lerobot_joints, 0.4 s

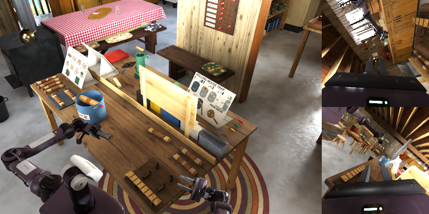R joints 77 84 -96 102 1 72 -153, 453 -221 260, 0 100 0, 70 0 72, 32. L joints 74 88 -76 107 -1 71 151, 451 220 369, 0 -100 0, 44 0 -90, 12. Torso joints 745. Base. Camera -236 -495 1339, 68 38 -63, 48 -88 -1
{"right_j1.pos": 77.2, "right_j2.pos": 84.2, "right_j3.pos": -95.9, "right_j4.pos": 102.2, "right_j5.pos": 1.4, "right_j6.pos": 71.8, "right_j7.pos": -153.2, "right_grip.pos": 29, "left_j1.pos": 73.9, "left_j2.pos": 88.0, "left_j3.pos": -76.0, "left_j4.pos": 106.8, "left_j5.pos": -0.7, "left_j6.pos": 71.2, "left_j7.pos": 151.0, "left_grip.pos": 11, "t1.pos": 744.5, "forward.pos": 0.0, "left.pos": 0.0, "turn_left.pos": 0.0}

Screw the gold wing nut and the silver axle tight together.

{"right_j1.pos": 77.2, "right_j2.pos": 84.0, "right_j3.pos": -95.9, "right_j4.pos": 102.2, "right_j5.pos": 1.3, "right_j6.pos": 71.7, "right_j7.pos": -153.2, "right_grip.pos": 29, "left_j1.pos": 73.9, "left_j2.pos": 87.9, "left_j3.pos": -76.1, "left_j4.pos": 106.5, "left_j5.pos": -0.6, "left_j6.pos": 71.4, "left_j7.pos": 151.0, "left_grip.pos": 0, "t1.pos": 744.5, "forward.pos": 6.2, "left.pos": 13.5, "turn_left.pos": -0.1}
